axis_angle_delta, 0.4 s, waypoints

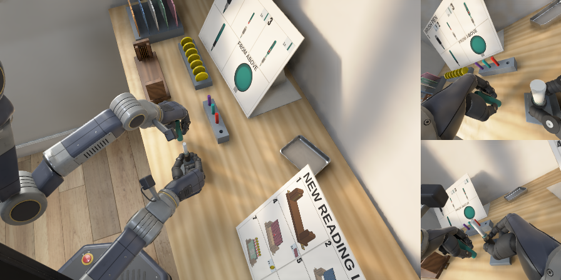R 404 270 848, -7 94 -34, 100 7 0, 3, tips 16 34 124, 16 58 125, 6 45 62, -10 43 56, -22 42 51. L 379 370 824, 0 -1 -100, -69 -72 0, 10, tips 15 -33 124, 24 -57 125, 6 -60 125, -10 -43 56, -22 -42 51. Base. Camera 484 -205 1666, -1 54 -84, 100 -7 -6

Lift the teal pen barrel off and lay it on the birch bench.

right position: 0.0 -0.1 0.0; rotation: -0.54 0.76 -0.36 0.1; gripper: 0.0; thumb: 0.3 3.0 -1.3; index: 0.6 -2.8 -1.4; middle: 0.0 0.0 0.0; ring: 0.0 0.0 -0.1; little: 0.0 0.0 -0.1
left position: 0.0 0.0 -0.7; rotation: 0.95 -0.31 0.00 3.8; gripper: 0.0; thumb: 0.1 0.0 0.0; index: 0.0 0.1 0.0; middle: 0.0 0.1 0.0; ring: 0.0 0.1 0.0; little: 0.1 0.0 0.0
base: 0.0 0.0 0.0
